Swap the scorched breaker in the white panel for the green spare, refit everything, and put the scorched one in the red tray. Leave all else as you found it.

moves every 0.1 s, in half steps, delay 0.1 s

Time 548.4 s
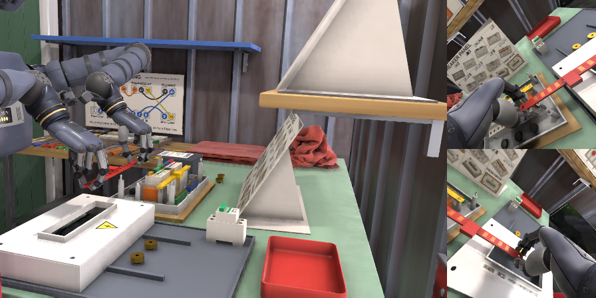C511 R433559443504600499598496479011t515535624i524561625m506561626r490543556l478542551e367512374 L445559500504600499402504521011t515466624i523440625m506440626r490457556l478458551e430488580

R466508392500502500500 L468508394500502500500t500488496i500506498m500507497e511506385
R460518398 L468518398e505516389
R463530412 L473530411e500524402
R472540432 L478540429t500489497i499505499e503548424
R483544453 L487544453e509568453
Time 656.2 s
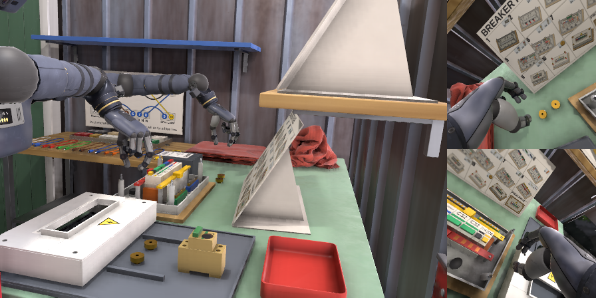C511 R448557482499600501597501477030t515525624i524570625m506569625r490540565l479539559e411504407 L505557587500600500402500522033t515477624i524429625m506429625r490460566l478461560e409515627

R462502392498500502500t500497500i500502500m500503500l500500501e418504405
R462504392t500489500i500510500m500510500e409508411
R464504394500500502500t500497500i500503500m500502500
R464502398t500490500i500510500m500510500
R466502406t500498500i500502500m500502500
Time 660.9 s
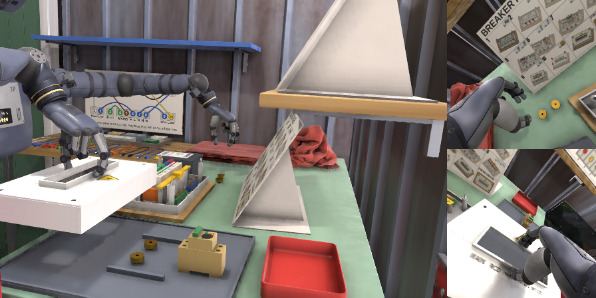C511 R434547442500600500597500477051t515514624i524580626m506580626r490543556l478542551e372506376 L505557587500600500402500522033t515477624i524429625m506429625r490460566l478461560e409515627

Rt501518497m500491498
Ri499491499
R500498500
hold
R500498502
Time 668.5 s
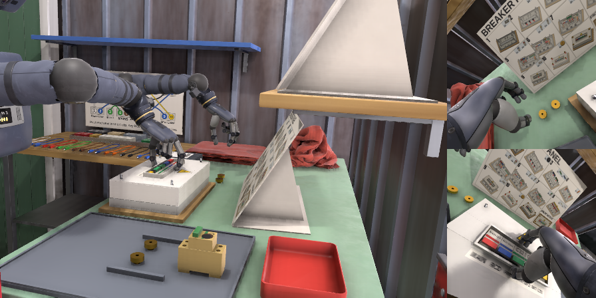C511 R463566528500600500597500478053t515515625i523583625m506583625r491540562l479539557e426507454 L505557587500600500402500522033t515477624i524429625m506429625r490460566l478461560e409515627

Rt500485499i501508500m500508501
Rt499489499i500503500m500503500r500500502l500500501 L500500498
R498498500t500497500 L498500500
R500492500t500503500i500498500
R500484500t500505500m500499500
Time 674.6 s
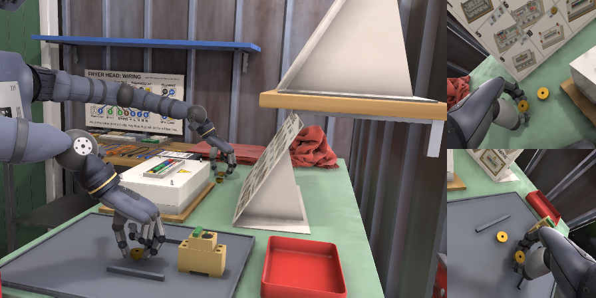C511 R466581424500600500599500513020t515527624i523562625m507563625r490541560l478540555e375516377 L505583587500600500402500522021t515470624i523434625m506434625r490458558l478459552e409524626

R500450500 L498452500e500478504
R500462500 L500462500e502478502
R500478500 L500478500
R500492500
L500498500
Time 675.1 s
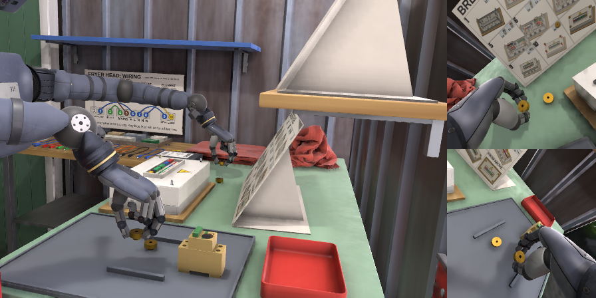C511 R466573424500600500599500513020t515527624i523562625m507563625r490541560l478540555e374514377 L505575587500600500402500522021t515470624i523434625m506434625r490458558l478459552e409520627

hold
hold
R500486500500488500500 L500492500500490500500
R500470504500472500500e498486500 L500482500500476500500
R503450518500452500500e502478502 L498466496500458500500
R504440536500434500500 L496456494502440500500
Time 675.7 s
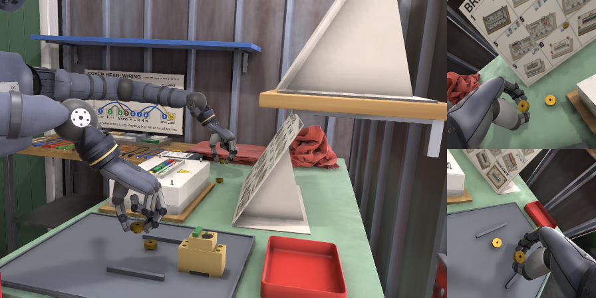C511 R466567425500600500595500532020t515527624i523562625m507563625r490541560l478540555e374511377 L505571587500600500400500505021t515470624i524434625m506434625r490458558l478459552e409518627

R508444564500422500500 L491452485502426500500
R511454585500416500500t500506499i500498500m500496499r500501499l500500499 L486450475500418500500
R512474599500414500500t500507499r500501498 L480454461500414500500t500494499m500504499
R512488607500414500500t500508498i500497499m499495498l500501498 L473462450500414502500
R513498609500414500500e594508569 L466474440502414502500e557480422
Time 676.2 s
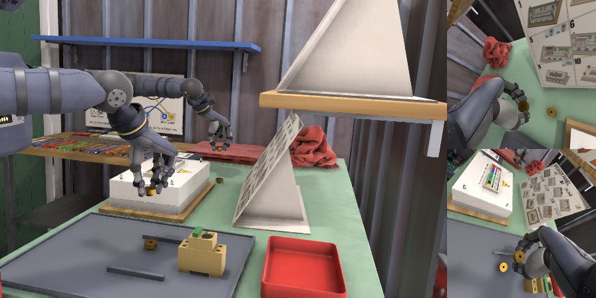C511 R468557448500600500547500588020t515528625i524562625m506563625r490542559l478540554e391511386 L500559579501600499423500437021t515470624i524434625m506435625r490458558l478459552e418514617

R513500611500414500500r500501499e595506581 L464484436502414502500
R513500611500416500500e596508594 L462492434502414502500e551480407
R513500613500416500500e593510611 L460500434500416504500e544468403
R513502609500418500500e586508625 L462504440500424504500e533464412
R510504602500424498500e572504632 L469506450500434502500e525470422
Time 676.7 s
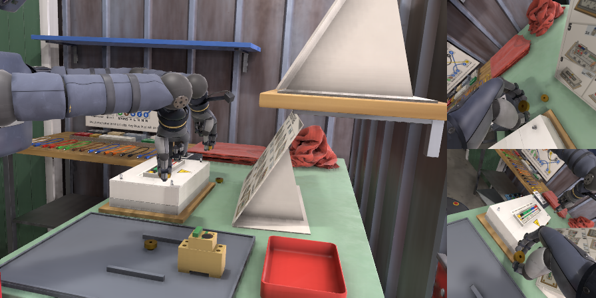C511 R471557477499600500471500596019t515528624i524562625m506563625r490543558l478541553e416513414 L491558563501600500487500401020t515470624i524434625m506435625r490458558l478459552e430507594

R507510580500440498500e551504613 L478512463500452502500e515478443
R503514556500458500500 L485514477500470502500e508482461
R502516526500478500500 L491512488e503490482
R500514506t499505499i500499500m500496499 L498508494e502496492
Rr500499501 L500504498t500496499i500502500m500503498e500496498
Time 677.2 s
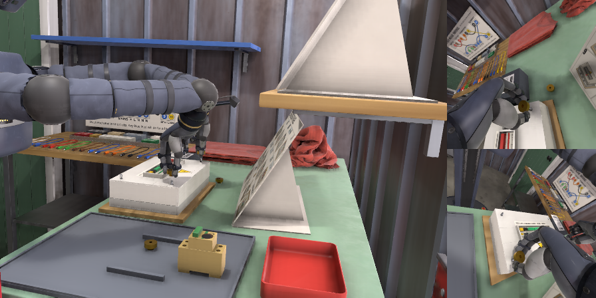C511 R472561490500600500441499581019t515528624i524562625m506563625r490543558l478541553e423515432 L488561557500600500512500401020t515470624i524434625m506435625r490458558l478459552e433503585

Rl501499501 L500500498500500500500r500500501l500500501
R500500502 L498500502
R500500502 Li500501500
hold
hold
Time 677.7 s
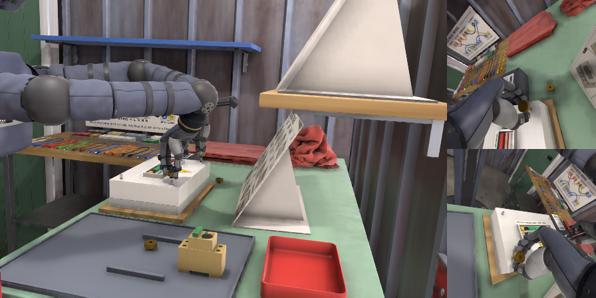C511 R472561490500600500442500581020t515528624i524562625m506563626r490542559l479540553e423515432 L488561557500600500512500401021t515470624i524434625m506435625r490458559l478459553e433503585

hold
hold
R500498500
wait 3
R498502500 L500500498
R498504502 L502502498e500492494
R500504502 L500504498e500490494
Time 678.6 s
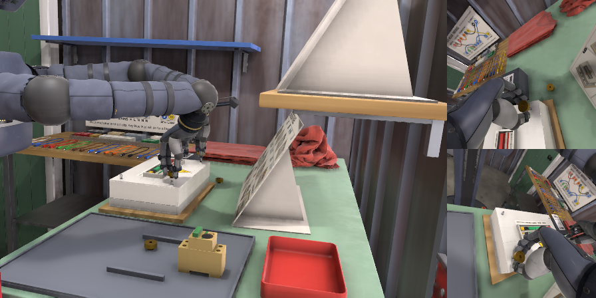C511 R472561490500600500442500581020t515528624i524562625m506563626r490542559l479540553e423515432 L488562557500600500512500401021t515470624i524434626m506435625r490458559l478459553e433502585

R500504500 L500504498e498488496
R498506500500506500500 L500506500500506500500e498486498
R498506500500514500500 L500506500500514500500e496486504
R500506500500526500500 L498506500500526500500e491478515
R500506500500540500500 L498506500500540500500
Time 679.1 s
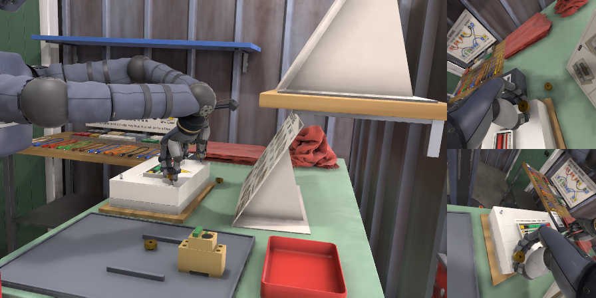C511 R472563490500600500450500587020t515528624i524562625m506563626r490542559l479540553e422516429 L488563557500600500502500400021t515470624i524434626m506435625r490458559l478459553e432498585

R498506500500548500500 L498506500500548500500
R498506502500550498500 L498506500500550500500
R498506502500550498500e479492451 L498506500500550500500
R498506500502548500500t499506499m500495498 L498506502498548500500
R500504500502544500500t499507499i499497500 L498504500498544500500
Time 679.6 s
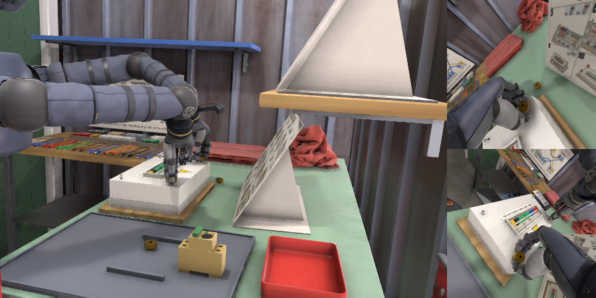C511 R472565491500600500493500600020t515528624i524562625m506563626r490542559l479540553e417516416 L487565557500600500458500409021t515470624i524434625m506435625r490458559l478459553e428496595

R500502502502536500500 L500502500500536500500
R500502500502522500500t501508498i500498499m500494498r499501499l500501499 L500502500500522500500
R500502500i500499499 L500502500
hold
hold
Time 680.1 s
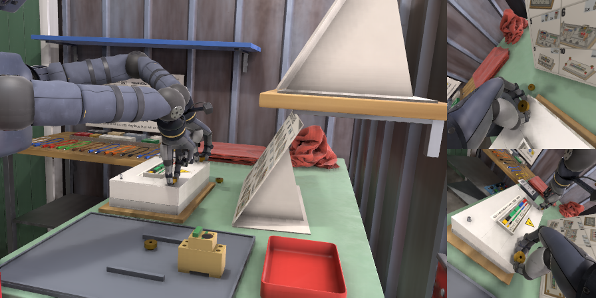C511 R472565491500600501511499599019t514527624i524560625m506563625r490542558l478541553e415515412 L487565557500600500443500418021t516470624i524434626m506435624r490458559l478459553e427496599

R500500502498534500500t502510498i500498500e489478483 L500502500500534500500t500493498i499503499
R500500502498568500500t502512497i499497499m500493497r500500499l500500499e480444473 L500502502500568500500t500492498i499504499r500500499l501500499
R500500502500578500500r500501498 L498500502498578498500m500504499
R500500500502574500500t502512497 L498500502498574498500t500493498r499499498
R500500500502570500500m500492497e492438504 L500500500500570500500t499492498l500499499
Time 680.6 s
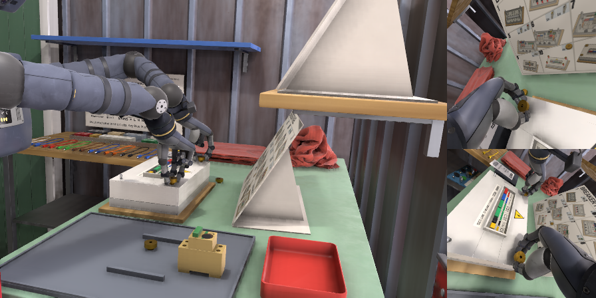C511 R473565491500600500558500581018t514528624i523560625m506563625r490543557l478541552e412504408 L487565557500600500410500457020t516469624i523434625m506435625r490458558l479459552e420496611

R500500500500570500500l500501499e499454512 L500500500500570500500t499491498i500505499r500499498
R500500502500574500500e507482518 L500500502498572500500t499492498i500504499l500499499
R500500502500576500500 L500500502498576500500t500493498i500503499r500500499
R500500502500576500500 L500500502500574500500t500492498e474502530
R500500502500574500500 L500500502500572498500i499503499
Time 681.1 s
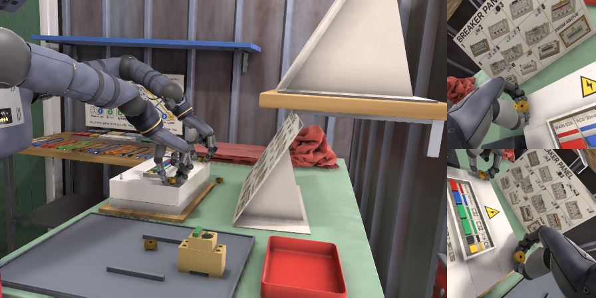C511 R473565491500600500596500528018t515528624i523561625m506563625r490543556l478542551e413497414 L487565557499600500402499522020t516470624i524435625m506435625r490457556l478458551e412498622

R500500502500572500500 L500500500498572498500t500491497
R500500504500572502500e525492557 L500500502498570500500
R500500504498570502500 L502500502500570500500t500490497i500504499m500505498e500540508
R500500502498570500500 L502500500500570498500e510564501
R500500502500578500500 L502500502500578500500e517578491
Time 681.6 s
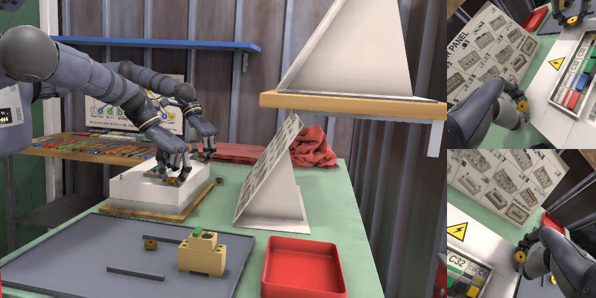C511 R473565491501600500594500465018t514528624i523561625m506563625r490543556l478542551e419495427 L487565558500600500435500576019t516470624i524436625m506436624r490457556l478458551e411507625

R500500502500586502500 L502500502500586500500t499490497m500504499
R502502502500594502500 L502502500500594500500i499504499
R500502502500600502500e521524585 L502500500500600500500
R500500502500602502500 L502500500500604500500
R500500502500604502500 L502502500500604500500
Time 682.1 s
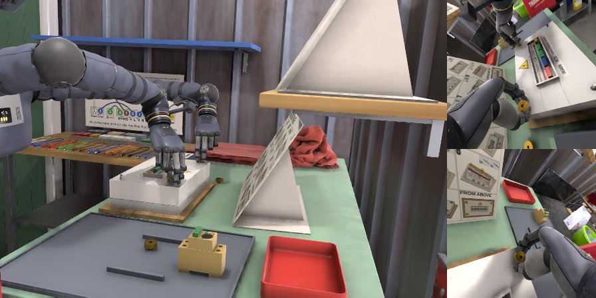C511 R474565490501600500535500406018t514528624i523561625m506563625r490543556l478542551e424500447 L488566558501600500514500599019t516469624i524435625m506435625r490457556l478458551e422518611

R500500502500568502500t501505499i500499500m500496499 L502500498500568502500t499496499i500502499m500502499
R498502504500512502500t501500500i500501500m500499500e501496518 L500500498502514502500t500501500i500501500m500500499
R498500504500458502500t501498500i500502500m500501500 L498500500504458502500t500502500i500498500m500498500e477496543
R498500502500418502500t501497500i500503500m500502500 L498500500504418502500t499502500i500497500m500497500
R498500500500398502500t500496500i500504500m500503499 L500500500502398500500t500503500i500495500m500496501e441486592
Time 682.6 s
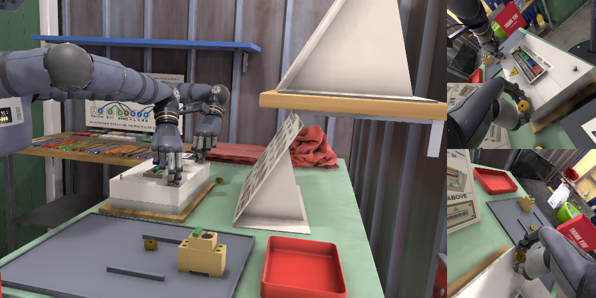C511 R474566491500600500536500407022t514527624i523563625m506565626r490543556l478542551e424499447 L488566558500600500513500599024t517472624i524433625m506433625r490457556l478458551e423518611

R496500500500394502500t500494500i500507500m500507499r500498502l501499502 L500500498500394500500t500504500i500496500m500496500
R496498498500400500500i500507500r500499503l500499502 L496498498500400500500m500498500r500500501l500500501e448468561
R498498498500412500500t501498500m500504500r500498507l501498505 L496498498500412500500t499503500m500498500r500501502l500502503
R498498498500422500500l500499503 L498498498500420498500r500502506l501503504
R498500500500426500500r500500504l501498505 L500500498500424498500t499502500r500501504l500501504e485470513
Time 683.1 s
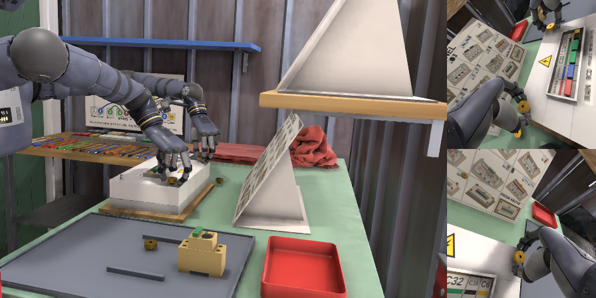C511 R473565490500600500595500467035t515522624i523571625m507572625r490541562l478540555e419495426 L488566557500600500433499574032t516476624i524429625m506429625r490458559l478460554e411511625

R500500500500426500500m500499500r500500502l501499504 L500500498500424500500l500500502e494466502
R500500498502426500500r500500502l501499503 L498500498500424500500r500502503l500500502e504466492
R500500500502424500500l500500502 L498500500500422500500r500502504
R500500500502422500500l500500501e477512455 L500498500500420500500
R500500498500420500500r500499501 L502498500500418500500r500500502l500500502
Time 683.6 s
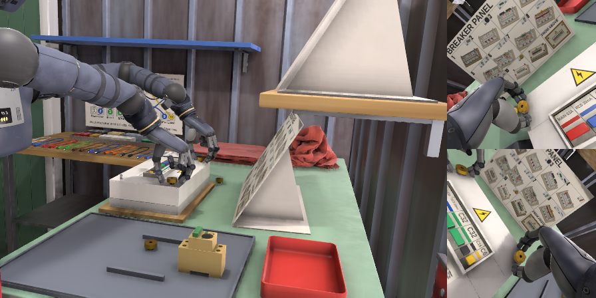C511 R473565491500600500593500537034t515522624i523571625m506571625r490541565l478539559e413498412 L488565557500600500401500514033t515477624i524429625m506429625r490461565l478460557e412504623

R502500498500424500500 L502500500502422500500r500499501e535486456
R502500498502428502500 L500500500502426500500r500499501
R502498500502430502500 L500500500502428500500l501500501
R502500500500426500500e508580498 L500500500500424502500e540494439
R500500500500422498500e515602513 L500502498500420502500e524496463
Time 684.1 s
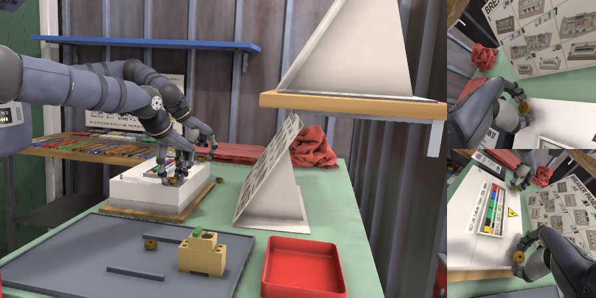C511 R473565491500600500549500587034t515522624i523571625m506571625r490540566l478539560e412508408 L488565557500600500415500447033t515477624i524429625m506429625r490460566l479460559e421501611

R500504498500416500500e522592535 L500502498500416502500e538500432
R500502498498404500500 L500502498502404502500
R500502500498394500500t500505500i500495500m500495500 L500500498502394502500t500496500i500504500m500505500e541510409
R502500500500390500500t500510500i500491500 L498502498500390502500t500491500m500509500e532494406
R500500502500402500500t500504500i500496500m500495500 L498500500500404502500i500504500m500504500e523486416
